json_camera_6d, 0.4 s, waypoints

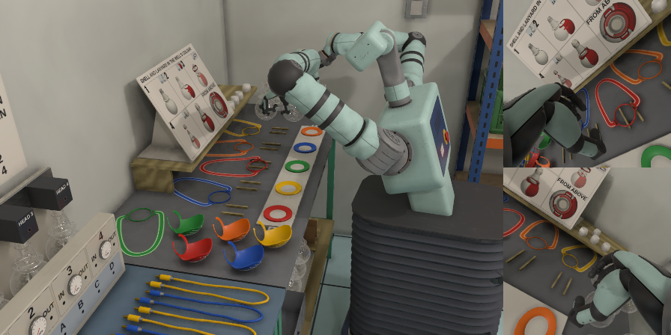R 205 -299 1868, -9 95 28, -93 -18 32, 22, tips 14 15 91, 13 63 92, 5 36 63. L 75 -166 1591, 5 89 46, 100 -2 -8, 21, tips 14 -15 91, 14 -62 92, 5 -37 63. Base. Camera 1596, -5 -88 -47
{"right": {"position": [0.205, -0.299, 1.868], "rotation": [-0.360, 0.236, -0.903, -0.929, -0.182, 0.323], "gripper": 0.022, "thumb": [0.014, 0.015, 0.091], "index": [0.013, 0.063, 0.092], "middle": [0.005, 0.036, 0.063]}, "left": {"position": [0.075, -0.166, 1.591], "rotation": [0.059, -0.460, 0.886, 0.997, -0.021, -0.077], "gripper": 0.021, "thumb": [0.014, -0.015, 0.091], "index": [0.014, -0.062, 0.092], "middle": [0.005, -0.037, 0.063]}, "base": [0.000, 0.000, 0.000]}

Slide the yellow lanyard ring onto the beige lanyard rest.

{"right": {"position": [0.102, -0.256, 1.904], "rotation": [-0.372, 0.219, -0.902, -0.924, -0.181, 0.337], "gripper": 0.016, "thumb": [0.014, 0.020, 0.090], "index": [0.014, 0.055, 0.092], "middle": [0.005, 0.036, 0.062]}, "left": {"position": [0.056, -0.115, 1.639], "rotation": [-0.158, -0.454, 0.877, 0.986, -0.119, 0.116], "gripper": 0.011, "thumb": [0.013, -0.020, 0.090], "index": [0.015, -0.052, 0.090], "middle": [0.005, -0.037, 0.062]}, "base": [0.000, 0.000, 0.000]}
